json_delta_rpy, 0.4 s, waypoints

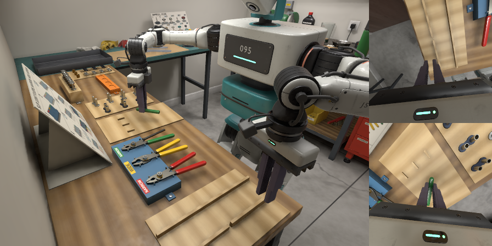R 406 -296 61, 1 0 -100, -77 -64 0, 14. L 402 328 113, 0 0 -100, -13 -99 0, 15. Base. Camera 763 508 521, -50 -69 -53, -81 58 1

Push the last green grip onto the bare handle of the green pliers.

{"right": {"position": {"x": -12.8, "y": 20.6, "z": 12.9}, "rotation": {"roll": -0.1, "pitch": 0.2, "yaw": 32.4}, "grip": 0.00}, "left": {"position": {"x": -0.2, "y": -0.2, "z": 0.0}}}
